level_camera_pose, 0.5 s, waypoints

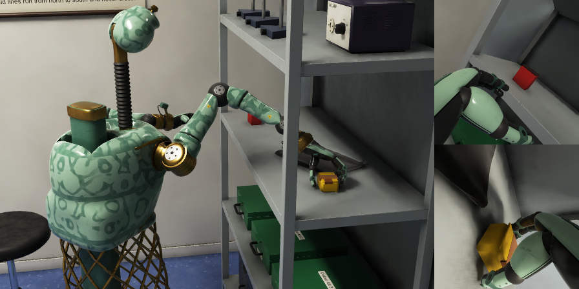R 306 644 1451, 11 85 -51, 99 -13 1, 66, tips 13 0 104, 18 79 105, 3 78 105. L -60 629 1962, 93 18 -32, -32 0 -95, 69, tips 12 2 105, 17 -80 106, 3 -80 105. Camera 665, 0 34 94, 100 1 0
R576661613511585449599487501066t500500500i500500500m500500500 L485657740593518468468500405069t500500500i500500500m500500500

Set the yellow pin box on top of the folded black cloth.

R576661612511585448599487500055t500505500i500494500m500495500 L485657740593518468468500405070i500499500
